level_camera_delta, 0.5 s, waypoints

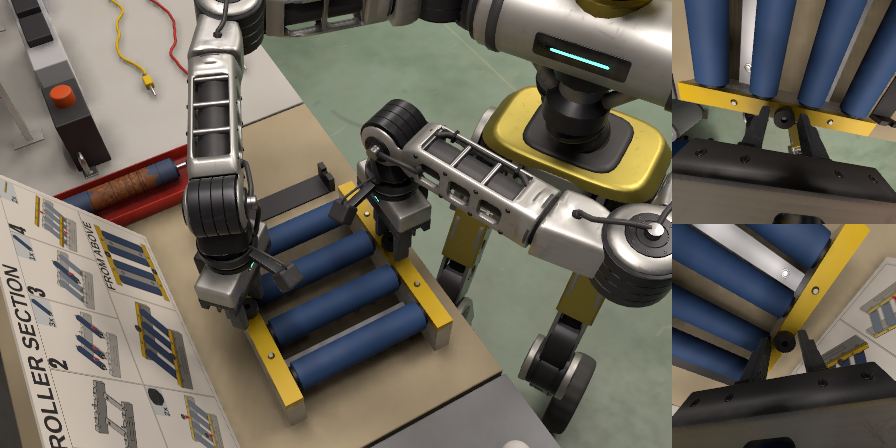R -156 752 444, 0 100 0, -32 0 -95, 39. L 39 752 545, 0 100 0, -46 0 89, 39. Camera 842, -4 79 61, 100 5 0

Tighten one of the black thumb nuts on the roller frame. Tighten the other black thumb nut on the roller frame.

R500500500500365500500 L500500500500365500500
